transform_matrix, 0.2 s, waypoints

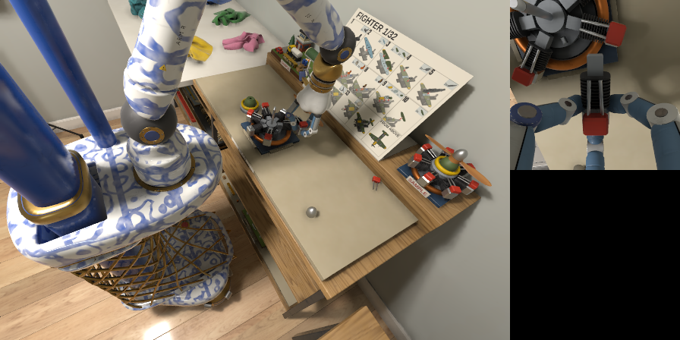R 457 -64 964, -2 5 -100, 75 -66 -5, 20, tips 0 -19 146, 17 11 146, -13 8 144. Base. Camera 36 -443 1451, 36 49 -80, 88 -47 10
matrix: 0.666 0.746 -0.020 0.457 0.746 -0.664 0.051 -0.064 0.025 -0.049 -0.998 0.964; gripper: 0.020; thumb: 0.000 -0.019 0.146; index: 0.017 0.011 0.146; middle: -0.013 0.008 0.144
base: 0.000 0.000 0.000

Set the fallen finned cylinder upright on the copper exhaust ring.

matrix: 0.434 0.900 -0.027 0.445 0.899 -0.432 0.069 -0.045 0.050 -0.054 -0.997 0.950; gripper: 0.005; thumb: 0.001 0.000 0.136; index: -0.004 -0.008 0.131; middle: 0.003 -0.001 0.134
